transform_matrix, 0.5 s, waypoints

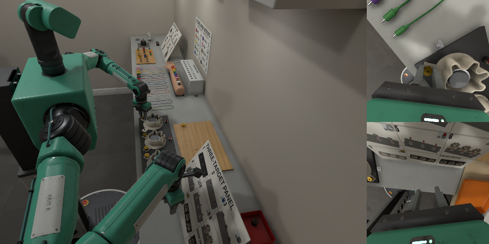R 339 -424 198, 0 0 -100, 15 -99 0, 36. L 394 324 20, 0 1 -100, 64 -77 0, 22. Base. Camera 215 -825 900, 29 73 -62, 94 -34 3
right matrix: 0.989 0.148 -0.003 0.339 0.148 -0.989 0.001 -0.424 -0.003 -0.001 -1.000 0.198; gripper: 0.036
left matrix: 0.769 0.640 0.002 0.394 0.640 -0.769 0.005 0.324 0.005 -0.003 -1.000 0.020; gripper: 0.022
base: 0.000 0.000 0.000

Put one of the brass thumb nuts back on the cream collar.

right matrix: 0.989 0.148 -0.003 0.339 0.148 -0.989 0.001 -0.424 -0.002 -0.001 -1.000 0.198
left matrix: 0.998 -0.059 0.001 0.392 -0.059 -0.998 0.002 0.324 0.001 -0.002 -1.000 0.019; gripper: 0.000
